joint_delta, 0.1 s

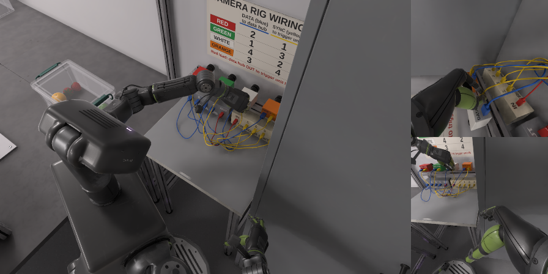R joints 59 81 -95 138 -143 21 -100, 309 -146 136, -14 61 -78, 98 22 0, 96, tips 15 -12 123, 21 106 124, 4 106 125, -13 107 122, -28 104 102. L joints 45 46 -38 93 64 -55 -57, 603 243 178, 58 18 -79, -30 95 0, 0, tips 19 -39 124, 16 -56 126, 6 -44 67, -10 -41 60, -21 -40 54. Torso joints 468. Base. Camera 61 -356 1085, 30 50 -81, 85 -53 -1

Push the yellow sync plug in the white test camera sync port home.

R500501500499501499499500 L489497500535423495589500t497500500i500504499m500500503r500500503l500501501 B500500500
